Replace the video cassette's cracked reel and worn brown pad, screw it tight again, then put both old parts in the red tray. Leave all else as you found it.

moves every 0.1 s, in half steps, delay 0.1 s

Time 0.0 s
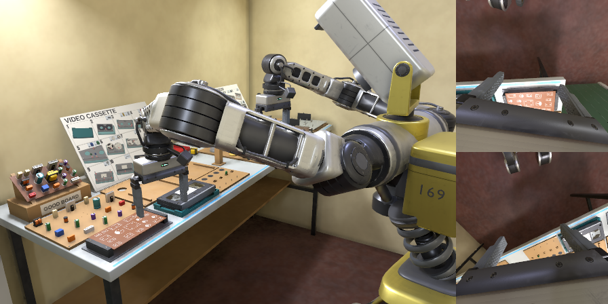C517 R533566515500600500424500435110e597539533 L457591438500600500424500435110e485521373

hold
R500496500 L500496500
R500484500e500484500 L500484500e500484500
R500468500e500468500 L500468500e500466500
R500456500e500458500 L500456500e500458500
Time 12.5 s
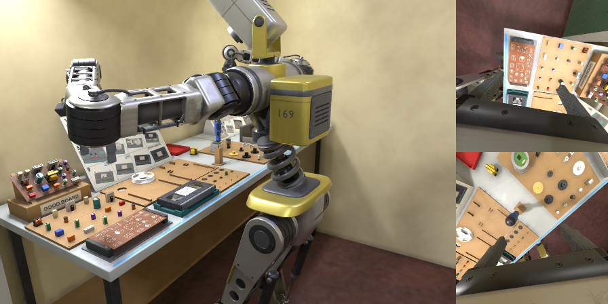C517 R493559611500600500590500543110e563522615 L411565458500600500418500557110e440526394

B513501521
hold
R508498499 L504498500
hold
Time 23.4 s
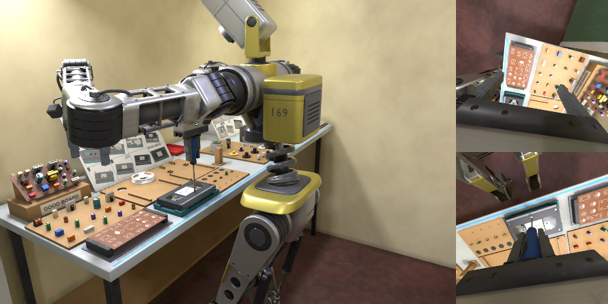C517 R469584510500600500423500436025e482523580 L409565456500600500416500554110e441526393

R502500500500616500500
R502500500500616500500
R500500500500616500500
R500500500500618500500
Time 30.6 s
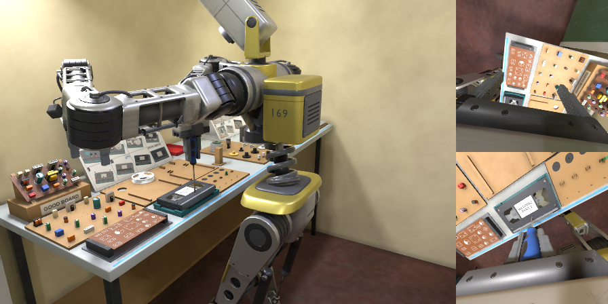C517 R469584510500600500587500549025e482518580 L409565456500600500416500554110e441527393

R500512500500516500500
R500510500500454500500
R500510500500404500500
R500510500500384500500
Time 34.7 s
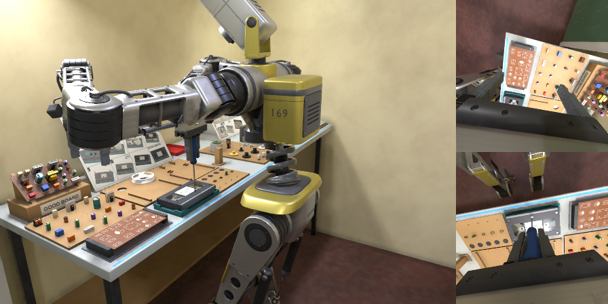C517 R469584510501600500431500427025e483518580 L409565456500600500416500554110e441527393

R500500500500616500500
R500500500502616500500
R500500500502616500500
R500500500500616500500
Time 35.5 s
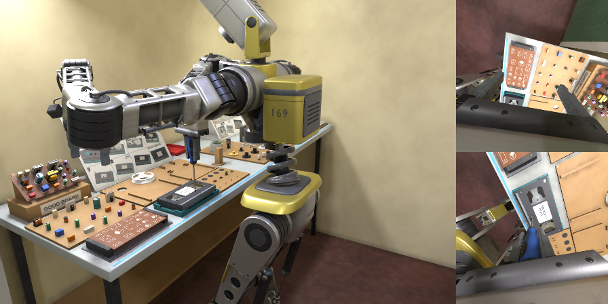C517 R469584510500600500444501583025e483516580 L409565456500600500416500554110e441527393

R500500500502616500500
R500500500500616500500
R500500500500616500500
R500500500500616500500
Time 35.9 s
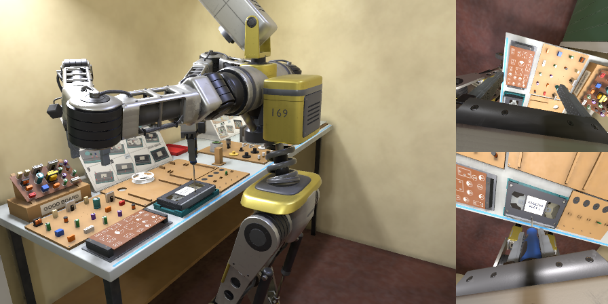C517 R469584510500600500529500596025e483513579 L409565456500600500416500554110e441527393

R500500500500618500500
R500500500500610500500
R500506500500566500500
R500514500500514500500
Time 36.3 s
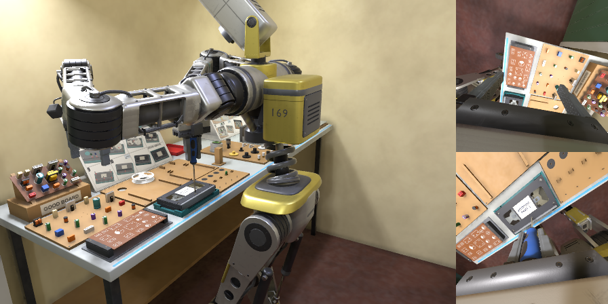C517 R469584510500600500590500544025e483512579 L409565456500600500416500554110e441527393

R498510500500454500500
R500510500500406500500
R500510500500386500500
R500510500500382500500
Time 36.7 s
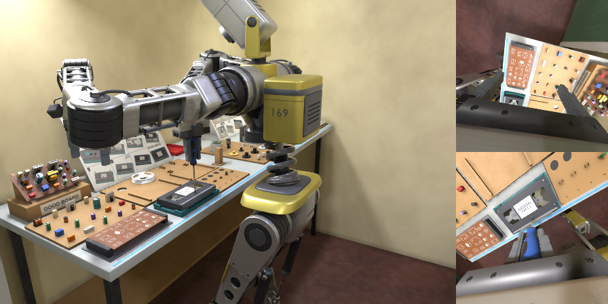C517 R469584510500600500563500577025e483513579 L409565456500600500416500554110e441527393

R500510500500380500500
R500510500498380500500
R500510502498380500500
R500508500498380500500e500504500
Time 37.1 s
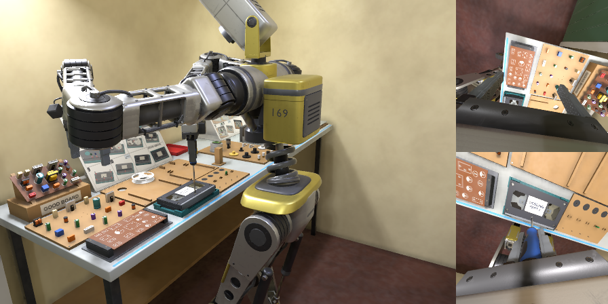C517 R469584510500600500479500598025e483515579 L409565456500600500416500554110e441527393

R502508500500380500500
R502508500500382500500
R502508500498382500500
R500508502498380498500
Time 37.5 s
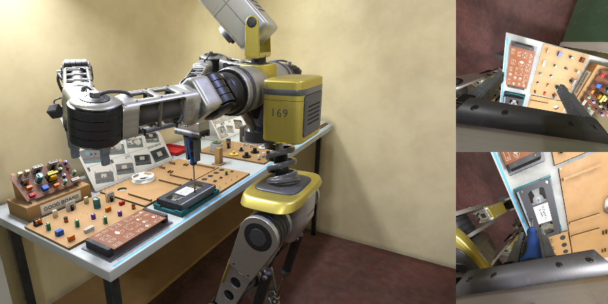C517 R469584510500600500411499545025e483516579 L409565456500600500416500554110e441527393

R500508500500380498500
R502510500500380498500
R502510500500380500500
R502510502500382498500
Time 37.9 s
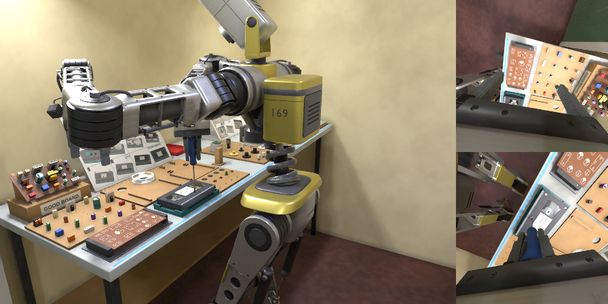C517 R469584510500600500409500458025e483517580 L409565456500600500416500554110e441527393

R500510502500382498500
R500510502500380498500
R502510502500380500500
R502508502500380500500
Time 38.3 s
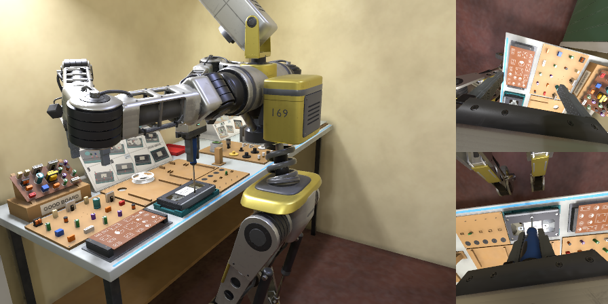C517 R469584510500600500476500403025e483519580 L409565456500600500416500554110e441527393

R500508502502380498500
R500508502502382498500e498500498
R500510502500382500500e500500500
R500510502500388500500
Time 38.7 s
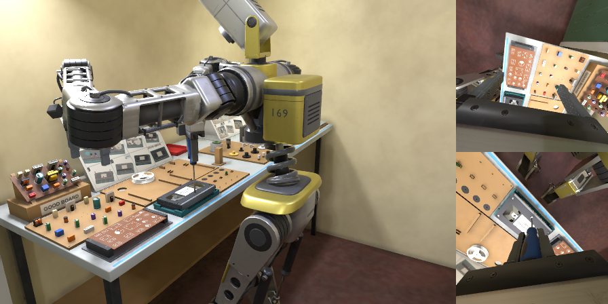C517 R469584510500600500561499421025e483518580 L409565456500600500416500554110e441527393

R500510500502430500500
R500510500502474500500
hold
hold
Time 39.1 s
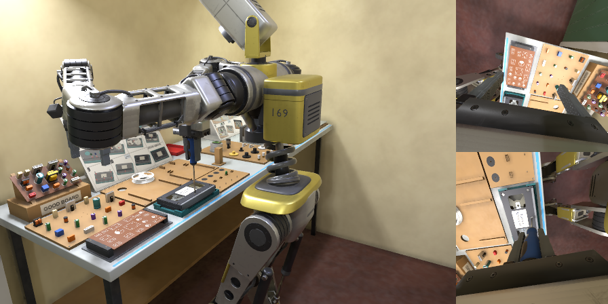C517 R469584510500600500588500453025e482519580 L409565456500600500416500554110e441527393

R500500502
R500494502500508500500
R500492502500548500500
R500496500500592500500
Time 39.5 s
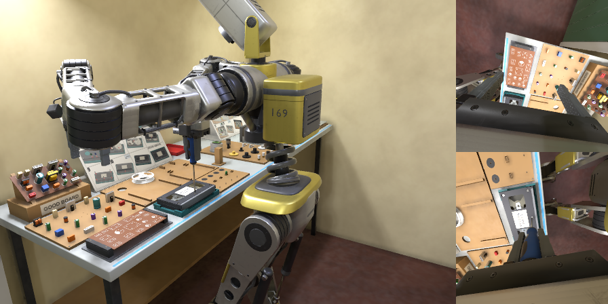C517 R469583510500600500579500439025e483518580 L409565456500600500416500554110e441527393

R500498498500612500500
R500500498500616500500
R502500500500616500500
R502500500500616500500
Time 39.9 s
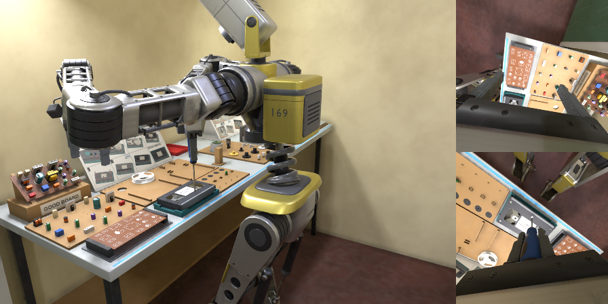C517 R469583510500600500504500400025e483517580 L409565456500600500416500554110e441527393

R500500500500618500500
R500500500500618500500e500486496
R500500500500616500500
R500500500500616500500
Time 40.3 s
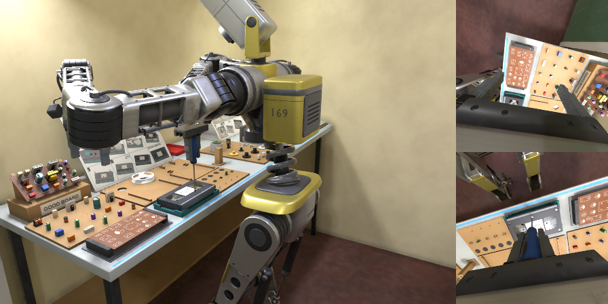C517 R469583510500600500424500435025e483515580 L409565456500600500416500554110e441527393

R498500500500616500500
R498500500500616500500
R500500500500618500500
R502500500500618500500
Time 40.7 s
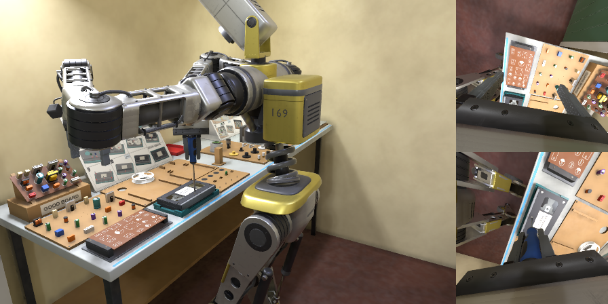C517 R469583510500600500402500518025e483514579 L409565456500600500416500554110e441527393

R500500500500616500500
R500500500500616500500e501484494
R500500500500616500500
R500500500500616500500
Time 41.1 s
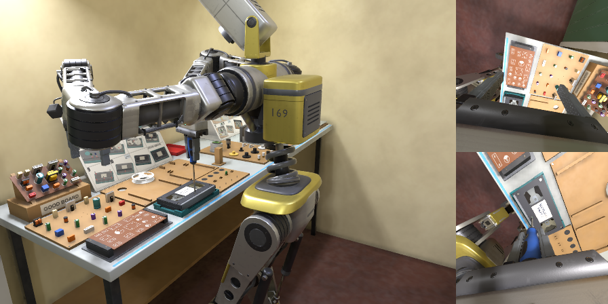C517 R469584510500600500443500582025e483512579 L409565456500600500416500554110e441527393

R498498500500616500500
R498498500500618500500
R500500500500618500500
R500502500500616500500
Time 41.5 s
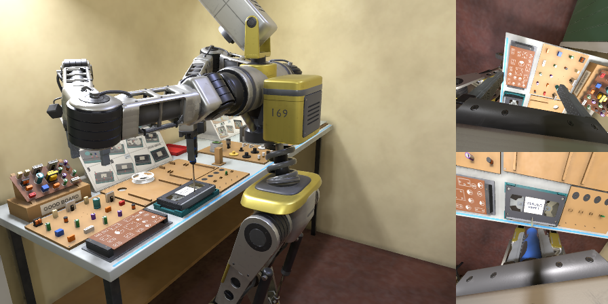C517 R469583510500600500540500592025e483509578 L409565456500600500416500554110e441527393

R500500500500616498500
R500500500500608498500
R500506500500566500500
R502512500500514500500
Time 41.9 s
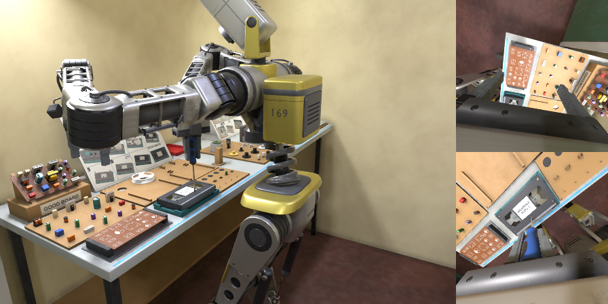C517 R468584510500600500591500542025e483507577 L409565456500600500416500554110e441527393

R502510500500454500500e498502498
R502508500500406500500
R502508500500386500500
R500508500500382500500
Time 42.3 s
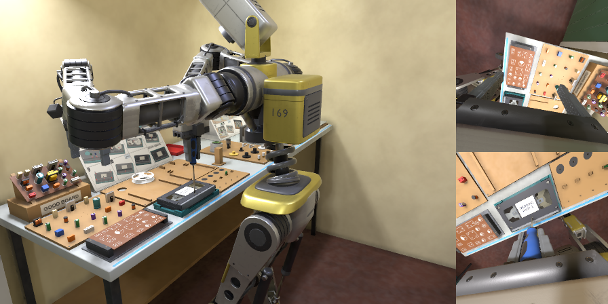C517 R469584510500600500554500584025e483508577 L409565456500600500416500554110e441527393

R500508502500380498500
R500508502500380498500
R500508502500382500500
R500508502500382500500
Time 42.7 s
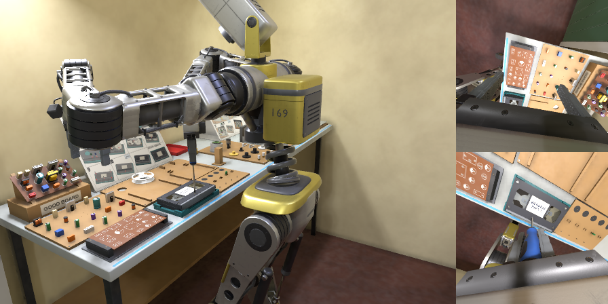C517 R469584510500600500468500595025e483511578 L409565456500600500416500554110e441527393

R500508502500380500500
R500508502500380500500
R500508502500380500500e498506498
R500508502500380502500
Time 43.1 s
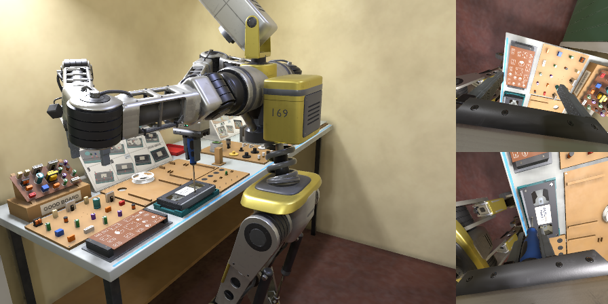C517 R469584510501600500406501533025e483513579 L409565456500600500416500554110e441527393

R500508502500382502500
R500508502500382500500
R500508502500380500500
R500510502500380500500
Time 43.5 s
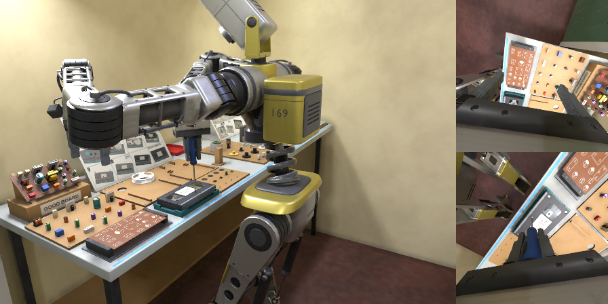C517 R469584510501600500415500447025e483515579 L409565456500600500416500554110e441527393

R500510502500382500500
R500510500500382500500
R500510500500380500500
R500510500500380500500
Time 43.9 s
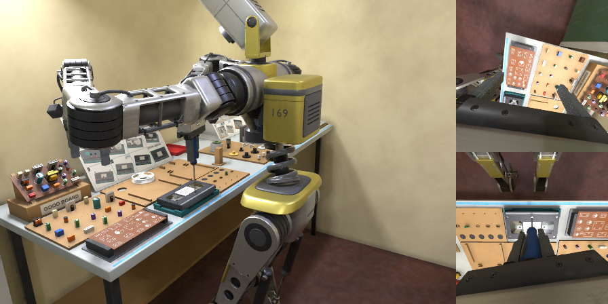C517 R469584510500600500488500401025e482516579 L409565456500600500416500554110e441527393

R500510502500380500500e500502500
R500508502498380500500
R500508502500382500500
R500510500500390500500
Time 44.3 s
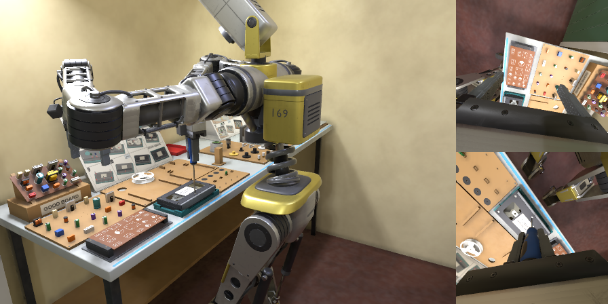C517 R469584510500600500562500421025e483516580 L409565456500600500416500554110e441527393

R500510500500430500500
R500508500500474500500
hold
hold
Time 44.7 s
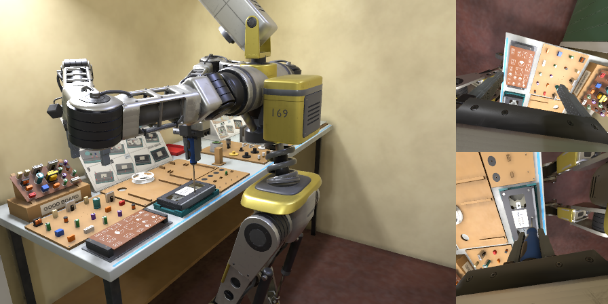C517 R469584510500600500588500453025e483517580 L409565456500600500416500554110e441527393

R500502500
R500494502500506500500
R500490502500548500500
R500488500500594500500
R498490498500612500500
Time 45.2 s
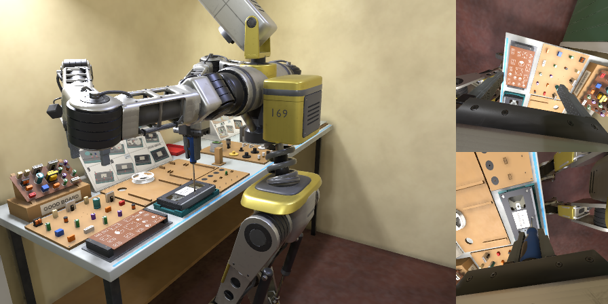C517 R469583510500600500573500432025e483516580 L409565456500600500416500554110e440527393

R497492496500616500500
R495496491500616500500e497486492
R494498487500616500500e495482487
R490498483500618500500
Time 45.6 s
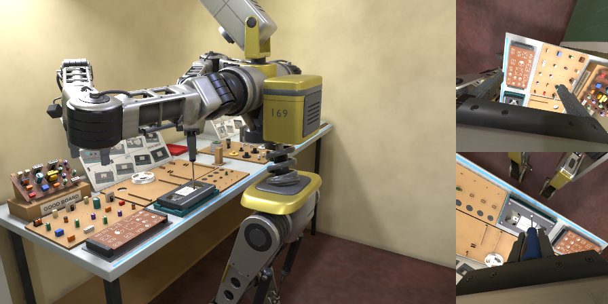C517 R468581509500600500494500400025e482513578 L409565456500600500416500554110e440527393

R488498480500618500500
R487498478500616500500
R485498478500616500500
R485498476500616502500
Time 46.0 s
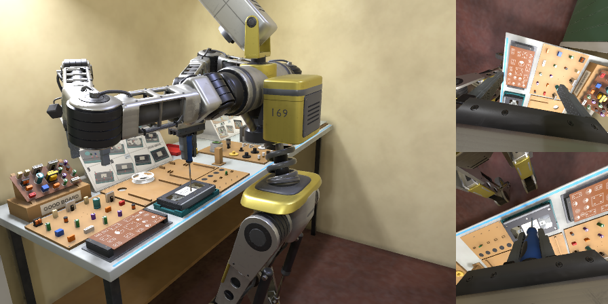C517 R465581504501600500418501443025e480511572 L409565456500600500416500554110e441527393

R485500474500616502500
R485500474500616500500
R485502476500616500500e494482469
R485502476500616502500
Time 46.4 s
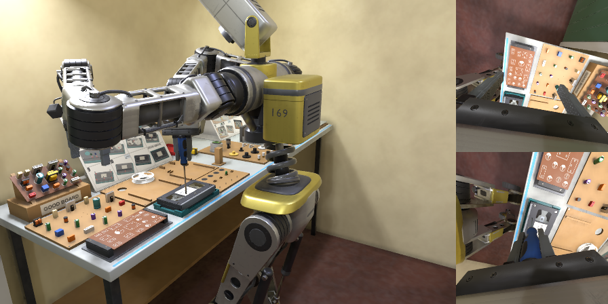C517 R462581499501600500404500528025e478508566 L409565456500600500416500554110e441527393

R487502478500616502500
R488502480500618500500
R490502483500618500500
R492504487500616500500
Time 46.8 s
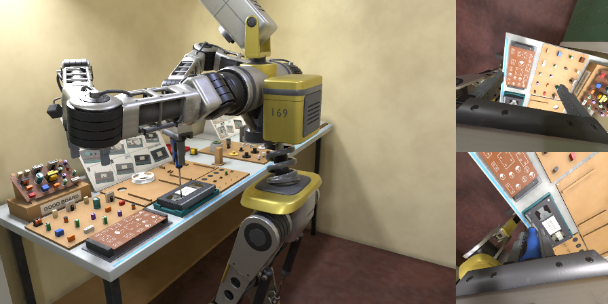C517 R459582494500600500463500593025e477505560 L409565456500600500416500554110e441527393

R493504491500616500500
R495506493500616500500
R498506498500616500500
R500508498500616500500
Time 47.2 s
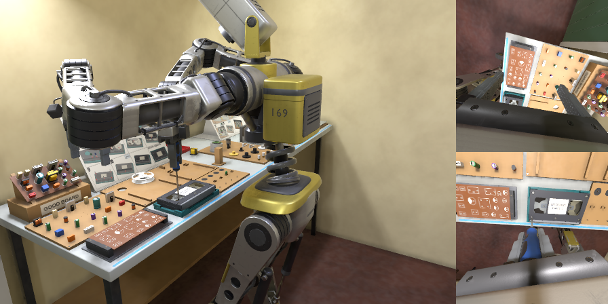C517 R457583492500600500549500587025e478501556 L409565456500600500416500554110e441527393

R500510500500608500500
R500512500500568500500
R502514500
R502512500
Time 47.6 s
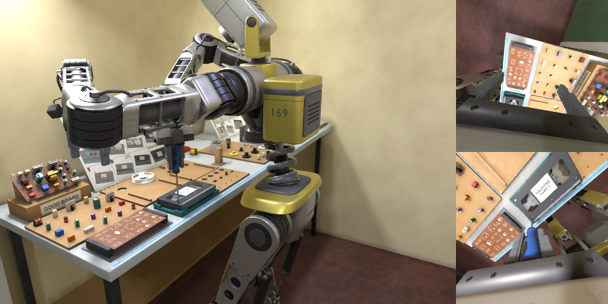C517 R457585492500600500590500543025e478499554 L409565456500600500416500554110e441527393

R500514500500492500500
R500514500500450500500
R500514500500404500500
R500514500500384500500
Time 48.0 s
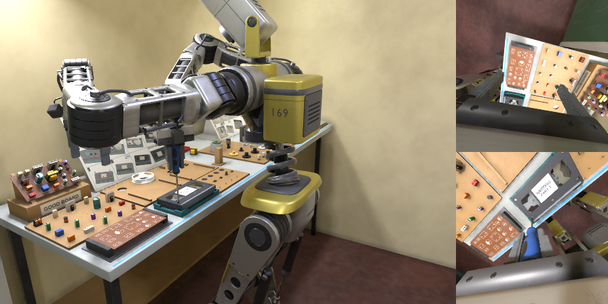C517 R457585492500600500578500563025e478501555 L409565456500600500416500554110e441526393

R502516502498380498500
R500514502498380498500
R502514502500380500500
R502514500500380500500
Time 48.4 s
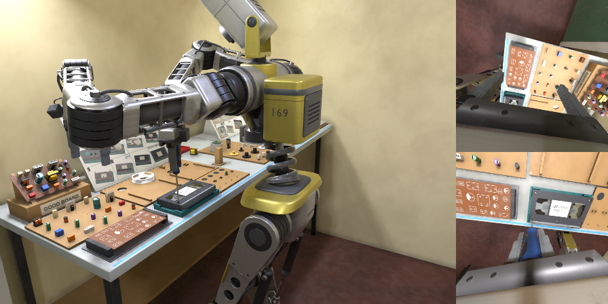C517 R457585492500600500500500600025e477506557 L409565456500600500416500554110e441526393

R500514502500380500500
R500514502500382500500
R500514502500382500500
R500514502500380500500
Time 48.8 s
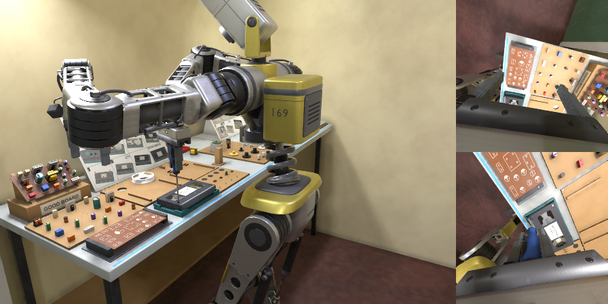C517 R458585492500600500422500563025e476510559 L409565456500600500416500554110e441526393

R500514502500380500500
R500514502500380500500
R500514502500380500500
R500514502500380500500
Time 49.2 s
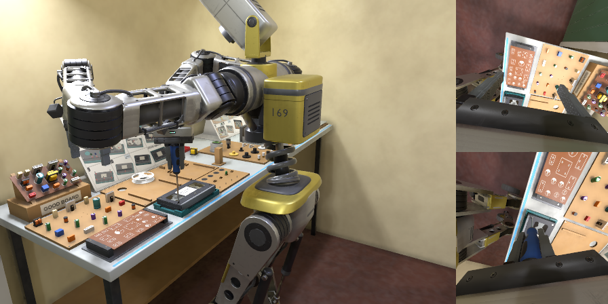C517 R458585492500600500403500478025e476514560 L409565456500600500416500554110e441526393

R500514502500380500500
R498514502500380500500
R498514502500380500500
R498514502500382500500
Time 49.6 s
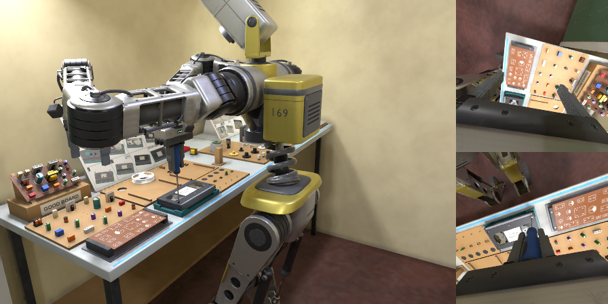C517 R458585492500600500457500410025e475516561 L409565456500600500416500554110e441526393

R500514502500382500500
R500514502500380500500
R500514502500380500500
R500516502500380500500
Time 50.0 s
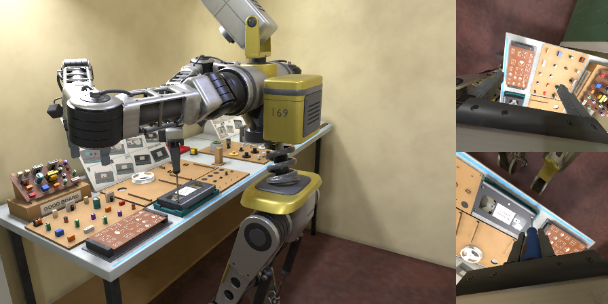C517 R458585492500600500543500410025e475518561 L409565456500600500416500554110e441526393

R500516500500388500500
R500516500500430500500
hold
hold
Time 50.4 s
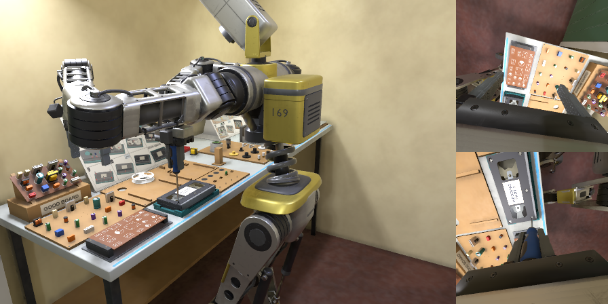C517 R458585492500600500588500453025e475519561 L409565456500600500416500554110e441526393

R500516502
R500514502
R500506502
R500496500500506500500
R500494500500548500500e500486496
R500496500500592500500
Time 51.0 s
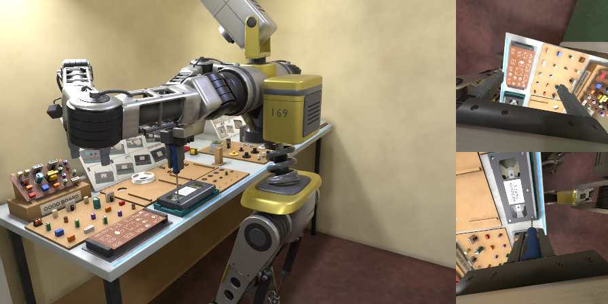C517 R457584492500600500585500447025e475518561 L409565456500600500416500554110e441527393

R500498500500612500500
R500500500500616500500
R500500500500616500500
R500500500500616500500
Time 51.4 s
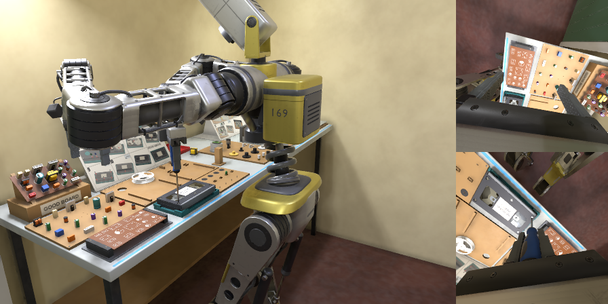C517 R457584492500600500516500401025e475515561 L409565456500600500416500554110e441527393

R500500500500616500500
R500500500500616500500
R500500500500618500500
R500500500500618500500
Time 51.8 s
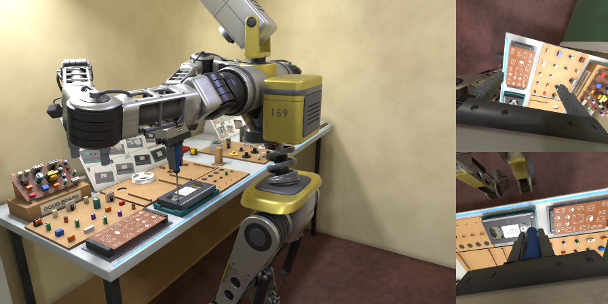C517 R457584492500600500433500425025e476513560 L409565456500600500416500554110e441527393

R500500500500616500500
R500500500500616500500e503480494
R500500500500616500500
R500500500500616500500
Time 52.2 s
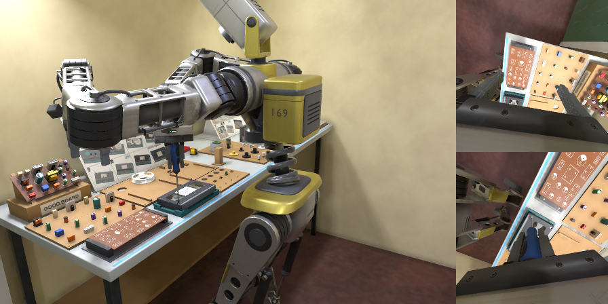C517 R457584492501600500400501506025e476509559 L409565456500600500416500554110e441527393

R500500500500616500500
R500500500500616500500
R500500500502616500500
R500500500500618500500
